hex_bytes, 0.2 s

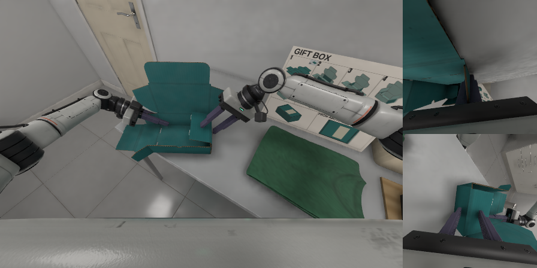R 32 412 329, -61 79 1, -79 -61 2, 52. L -164 477 410, 87 50 -3, 3 1 100, 3. Base. Head 0 54. Camera 496, 0 81 58, 100 0 0

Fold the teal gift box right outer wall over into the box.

7F6824861BB3801801985800800800800800800FA1800800800800800
